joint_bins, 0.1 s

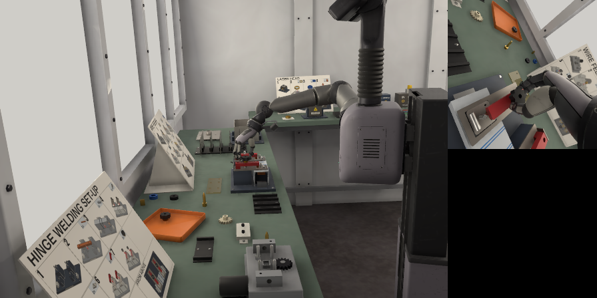R joints 147 76 25 104 -66 -45 -25, 482 -293 965, -2 -1 -100, 80 60 -2, 24, tips 11 20 104, 19 57 106, 4 56 105, -9 34 50. Torso joints 772. Base. Camera 111 1194 1403, 28 -93 -25, -96 -28 -5

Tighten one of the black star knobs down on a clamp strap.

131 127 125 139 91 122 190 29 128 128 128 128 128 128 128 128 128 128 128 128 128 128 128 128
